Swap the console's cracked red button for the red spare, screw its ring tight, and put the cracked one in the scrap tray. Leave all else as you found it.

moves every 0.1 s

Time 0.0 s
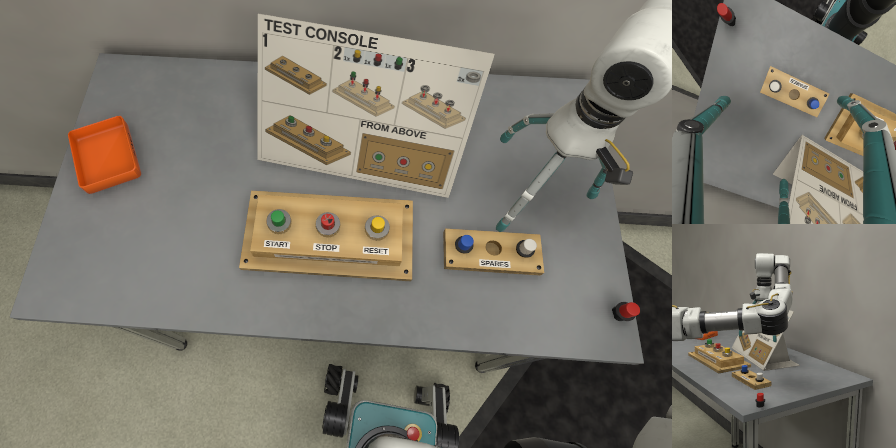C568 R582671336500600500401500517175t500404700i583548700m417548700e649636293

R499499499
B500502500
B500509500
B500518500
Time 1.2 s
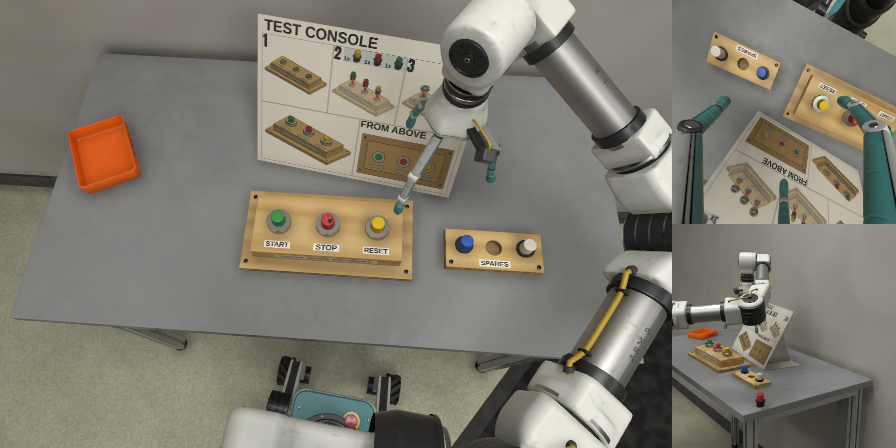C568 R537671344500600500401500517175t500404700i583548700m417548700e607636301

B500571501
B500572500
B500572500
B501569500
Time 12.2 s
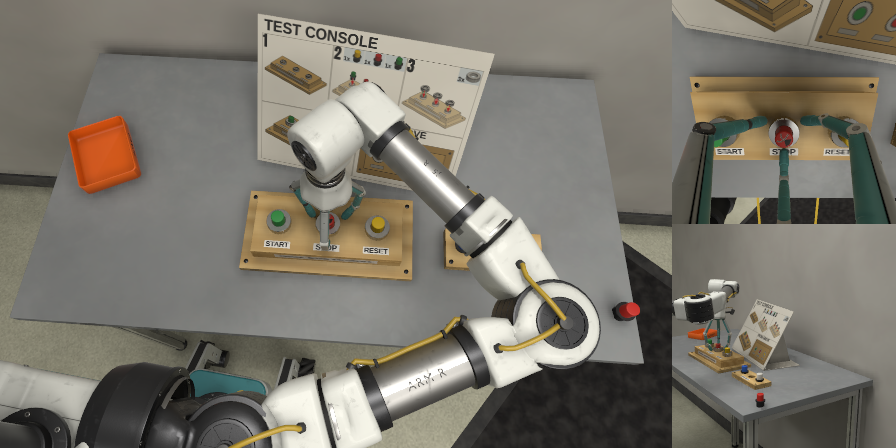C568 R496703332500600500578500437059t500464699i531518700m469518700e562640273

R499499499500573500500
R499499499500573500500
R498498499500574500500
R498498499500574500500e501497497
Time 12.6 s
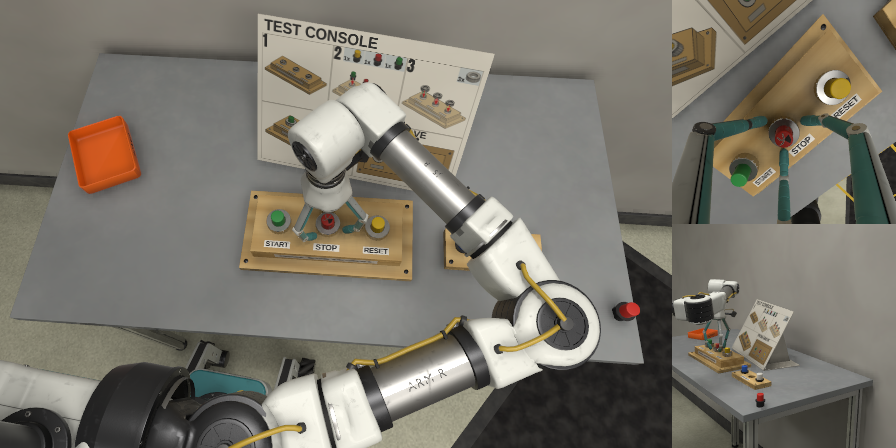C568 R496703332500600500510500401059t500464699i531518700m469518700e562641273

R498499499500574500500
R499499499500573500500
R499499499499573500500
R499499499499573500500
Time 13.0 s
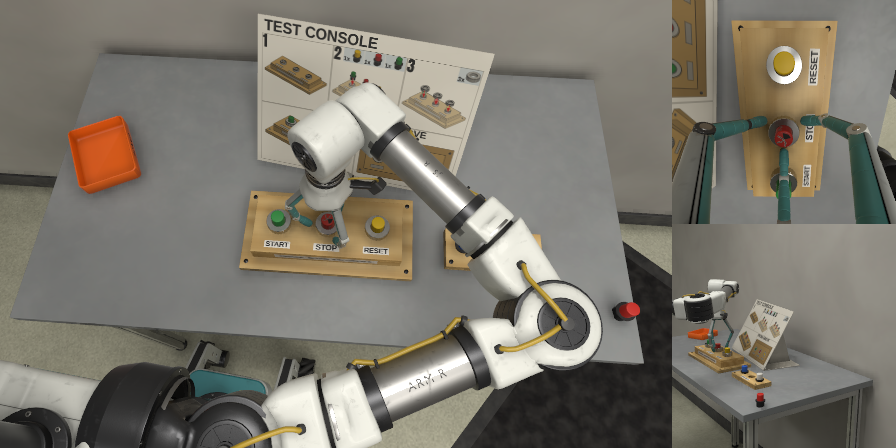C568 R496703332500600500437500422059t500464699i531518700m469518700e562640273

R499499500499573500500e500498499
R499499500500573500500
R499498499500573499500
R499498499500572499500
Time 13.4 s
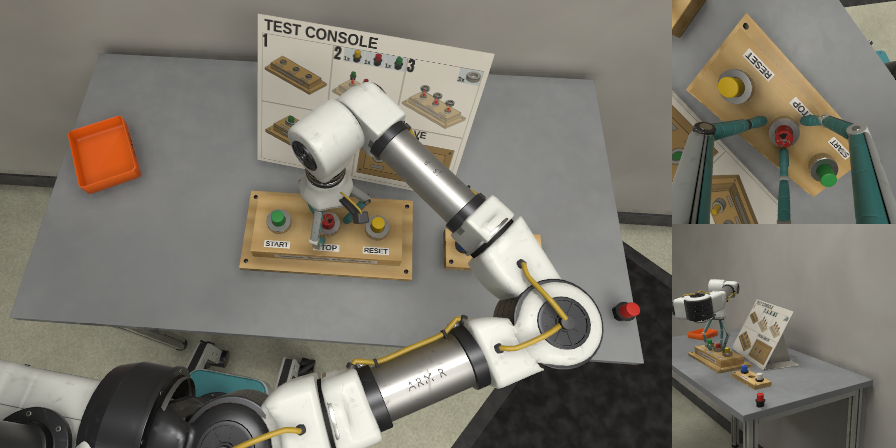C568 R496703332500600500401500489059t500464699i531518700m469518700e562639273

R499499499500567500500
R498499500500559500500e501498497
R499499499500541500500
hold
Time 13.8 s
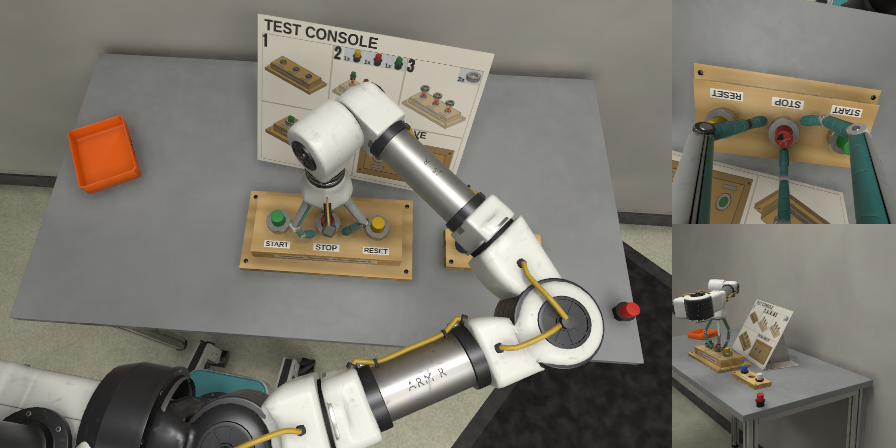C568 R496703332500600500411500546059t500464699i531518700m469518700e562639273

hold
hold
hold
hold
R498499500500499500500t500502501i497498500m503498500
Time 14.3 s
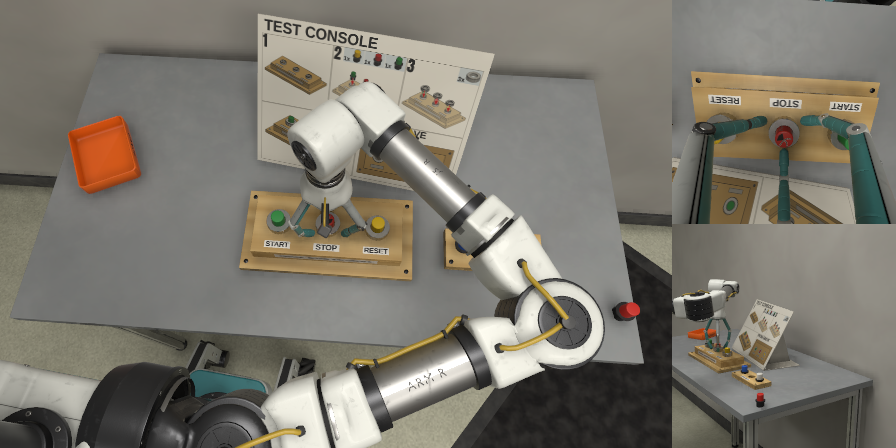C568 R496703332500600500414500551058t500464699i531518700m469518700e562638273

R498499500500497500500t500508501i492496500m508496500
R498499500500495500500t500507500i495497500m505497500
R498499499500491500500t500510498i488493497m512493497
R499499499500479500500t500522493i473484490m527484490
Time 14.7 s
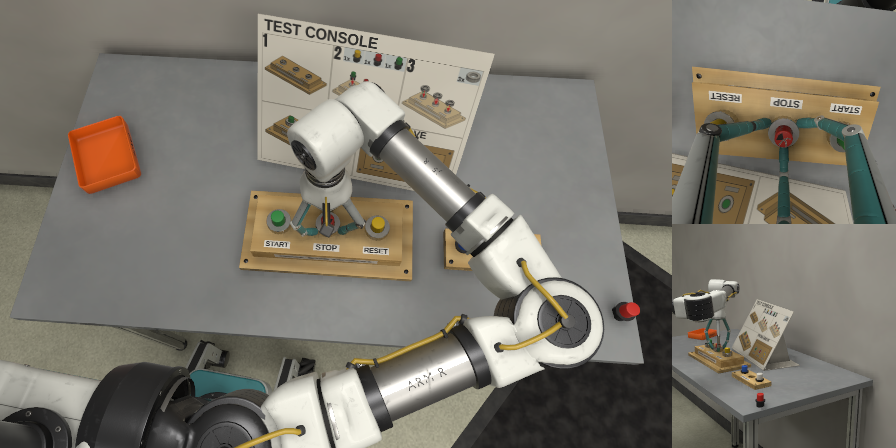C568 R496703332500600500411500545043t500472699i524514699m476514699e562639273

R499499499500465500500t500534488i458476481m542476481
R499498499500449500500t500535487i457474479m544475479
R498498499501438500500
R498498499501431500500e500500498
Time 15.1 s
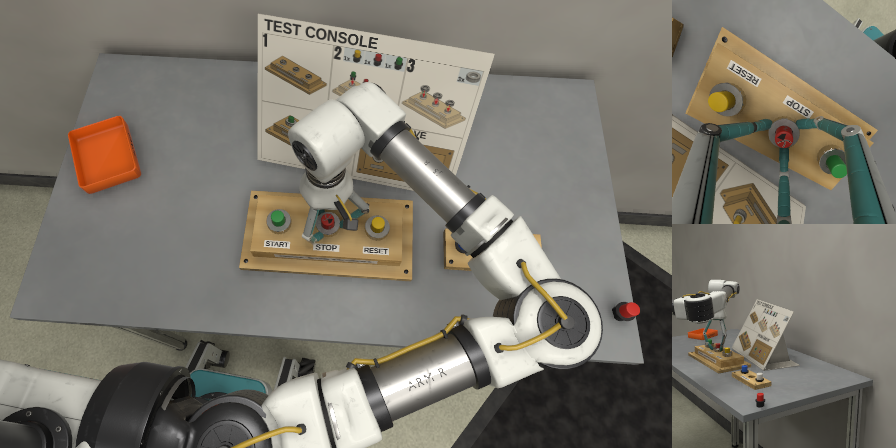C568 R496704332500600500400500494040t500474698i522514699m477513699e562640273

R498498499501428500500t500533488
R498498499500427500500
R498498499500427500500
R498498499500427499500
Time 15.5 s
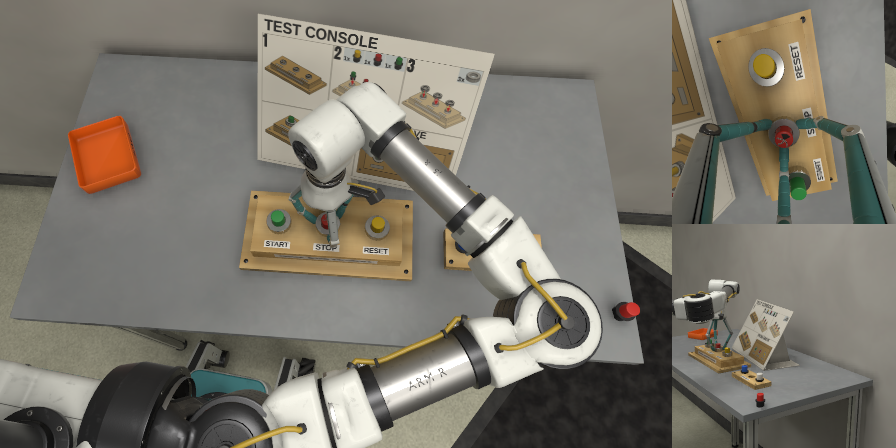C568 R496703332499600500433499426040t500474698i523514699m477513699e562640273

R498498499501427500500e500502498
R498498499501427500500
R498498499500426500500
R498498499500426500500e502500496
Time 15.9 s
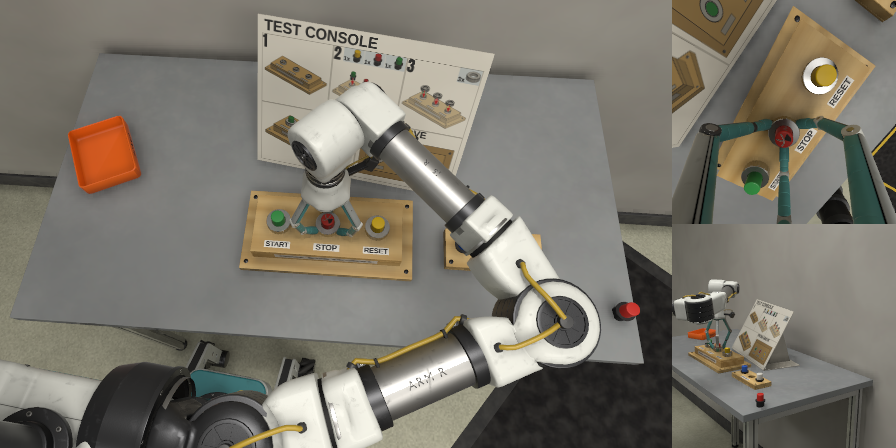C568 R496703332500600500505500400040t500474698i523513699m477514699e562640273

R498498499500426500500
R499498499501427500500
R499498499501427500500
R499498499501427500500
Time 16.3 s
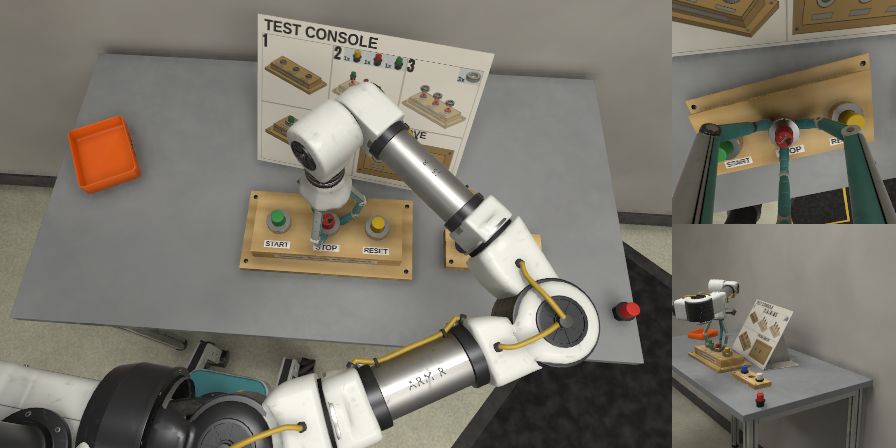C568 R496703332500600500574500433040t500474698i523514699m477514699e561641274

R498498499500426500500e502501496
R499498499500426500500
R498498499500426500500
R499498499500427500500
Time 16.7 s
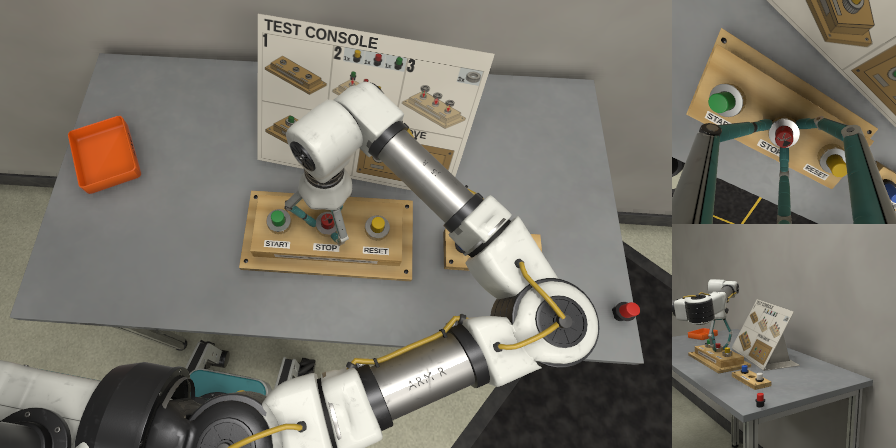C568 R496703332500600500600500505040t500474698i523514699m477514699e561641274

R499498499500427500500
R499498500500427500500e501501497
R499498500500426500500
R499498500500426500500t500532489i457474479m544476479
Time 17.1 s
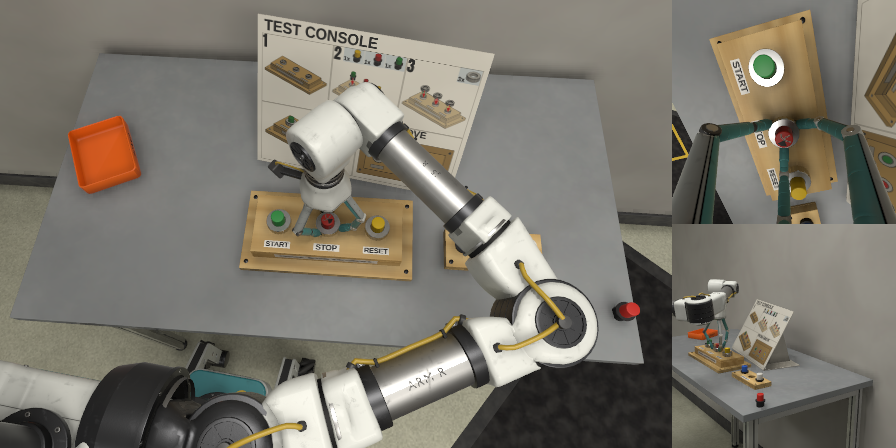C568 R496703332500600500567500574040t500474698i522514699m477513699e562641274

R499498499500426500500
R498498499500427500500
R498498500499428500500e501502499
R498498500499433500500
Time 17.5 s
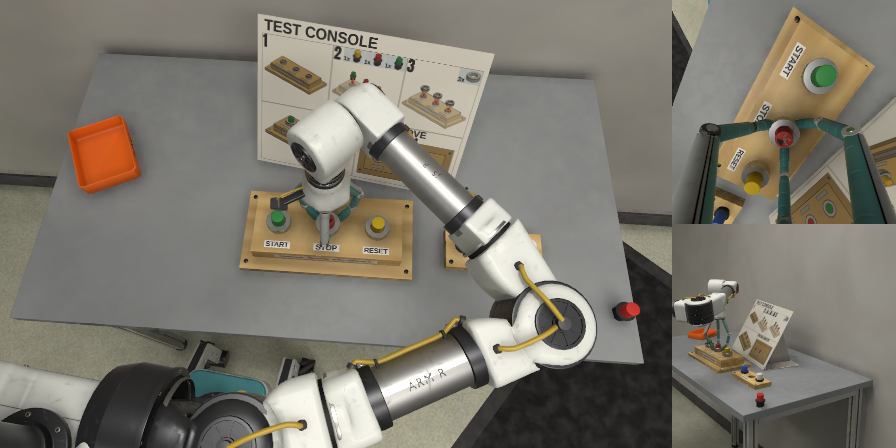C568 R496703332500600500496500600040t500474698i523514699m477514699e562642273

R498498500500441500500
R498498499500459500500
hold
hold
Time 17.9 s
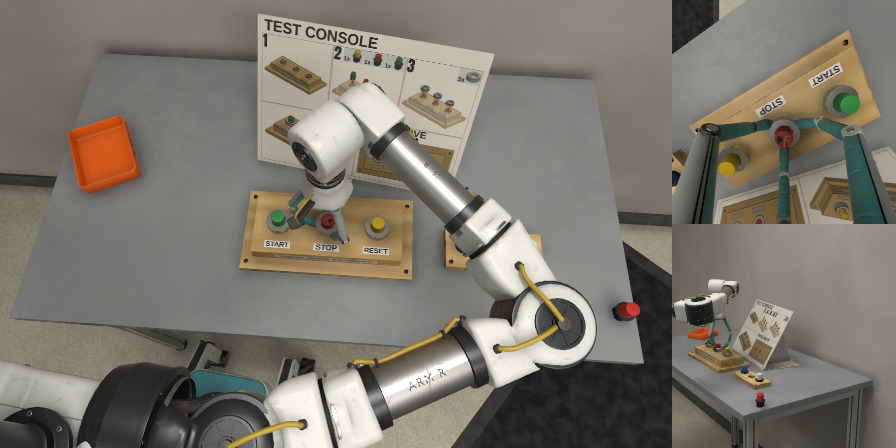C568 R496703332500600500454500589040t500474698i523514699m477514699e562643274

hold
hold
hold
R498498500500501500500t500524492i466480486m534481486
R498498500500503500500t500508498i488493497m512493497
